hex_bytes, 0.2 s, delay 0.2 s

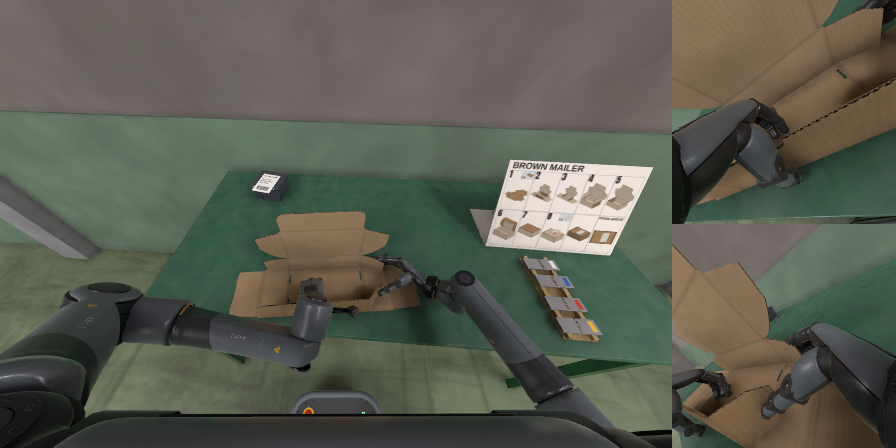R 132 624 334, -94 34 -8, -11 -5 99, 90, tips 17 -5 124, 29 103 124, 6 100 124, -19 113 118. L -50 648 262, 1 100 -1, 21 -1 -98, 58, tips 17 -7 123, 27 -81 124, 6 -83 124, -15 -78 121. Base. Head 0 49. Camera 667, 0 75 66, 100 0 0

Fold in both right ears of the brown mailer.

7FA7D97F87F67FD8243758008008008008008008008008007FF7F17FF800800800800800800651800800800800800800800800800800800800800800800800800
